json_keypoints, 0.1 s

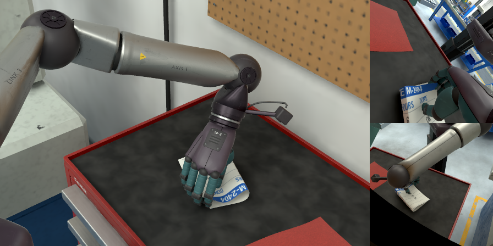R 393 -347 17, 2 6 -100, -94 34 0, 40, tips 15 19 124, 21 75 126, 4 74 125, -13 70 122, -28 72 110. Camera -317 -375 720, 79 9 -60, 13 -99 1
{"arm": {"points": [389.7, -354.6, 136.5, 420.9, -357.3, 16.8, 364.4, -337.2, 16.6], "thumb": [14.7, 19.4, 124.0], "index": [20.9, 74.7, 125.6], "middle": [4.1, 74.0, 125.0], "ring": [-12.7, 69.5, 121.9], "little": [-27.7, 71.7, 109.6]}}

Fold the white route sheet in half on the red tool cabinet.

{"arm": {"points": [393.2, -353.2, 135.9, 423.3, -358.6, 16.2, 368.4, -338.0, 15.8], "thumb": [14.7, 20.4, 124.0], "index": [20.9, 74.6, 125.6], "middle": [4.1, 73.7, 125.1], "ring": [-12.7, 68.5, 121.9], "little": [-27.7, 70.7, 109.6]}}
